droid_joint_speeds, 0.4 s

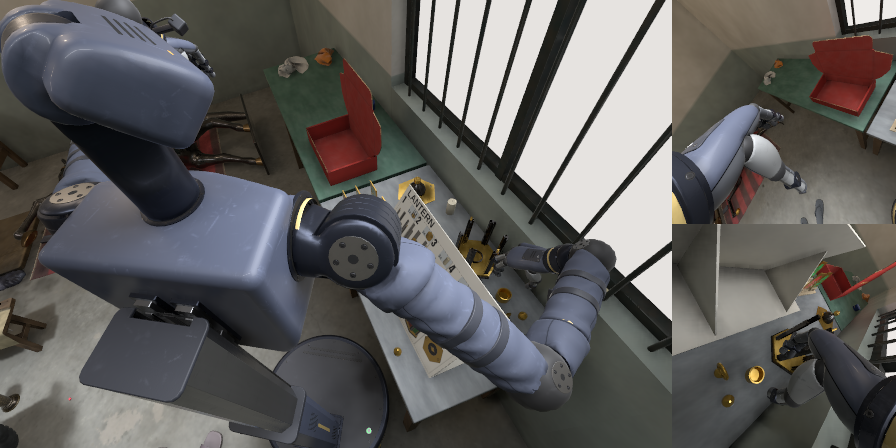R joints 149 131 -147 80 91 -77 -98, 283 -570 922, 4 -10 -99, 51 86 -6, 58, tips 15 10 124, 24 83 125, 6 84 125, -10 40 66, -21 39 59. L joints 73 44 -32 115 61 -115 45, 511 241 1352, 0 0 -100, -100 0 0, 96, tips 15 12 123, 21 -106 124, 4 -106 125, -13 -107 122, -28 -104 102. Torso joints 874. Base. Camera -163 -286 1733, 57 22 -79, 18 -97 -14

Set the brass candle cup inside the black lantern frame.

[0.52, 0.37, 0.00, -0.46, -0.52, -0.16, -0.37, 0.39, 0.000, 0.000, 0.000, 0.000, 0.000, 0.000, 0.000, 0.000, 0.000, 0.000, 0.000, 0.000, 0.000, 0.000, 0.000, -0.01, 0.00, 0.00, 0.01, 0.00, 0.00, 0.00, 0.00, 0.000, 0.000, 0.000, 0.000, 0.000, 0.000, 0.000, 0.000, 0.000, 0.000, 0.000, 0.000, 0.000, 0.000, 0.000, 0.003, 0.000, 0.000, 0.000]
